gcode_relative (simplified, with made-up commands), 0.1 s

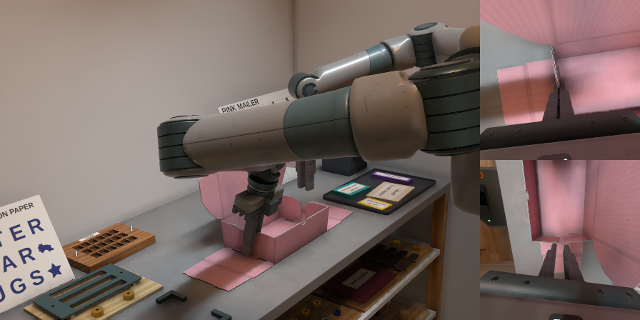R 650 -201 116, 0 0 -100, 99 -11 0, 17. L 640 38 21, 26 2 -97, 6 -100 0, 2. Base. Camera -241 964 646, 66 -69 -30, -73 -69 -4

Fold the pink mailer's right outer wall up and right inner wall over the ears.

T1 G91 G1 X-0.8 Y-7.5 Z1.7 A0.0 B-0.1 C-4.0 S10.8
T2 G91 G1 X0.0 Y0.0 Z0.0 A0.0 B0.0 C0.0 S0.0
